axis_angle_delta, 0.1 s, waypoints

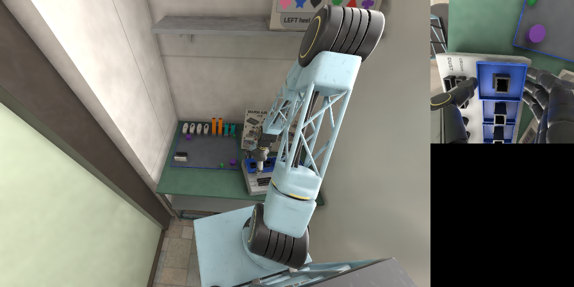R 474 -169 113, 2 5 -100, 100 -9 1, 95, tips 0 -63 176, 30 56 178, 0 56 178, -30 56 178. Base. Camera 15 186 952, 62 -14 -77, -22 -98 0

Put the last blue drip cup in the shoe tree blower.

position: 0.0 0.0 -0.9; rotation: -0.65 -0.74 -0.19 0.1; gripper: 8.0; thumb: 0.0 1.0 0.0; index: 0.0 -0.7 0.0; middle: 0.0 -0.6 0.0; ring: 0.0 -0.5 0.0
base: 0.0 0.0 0.0
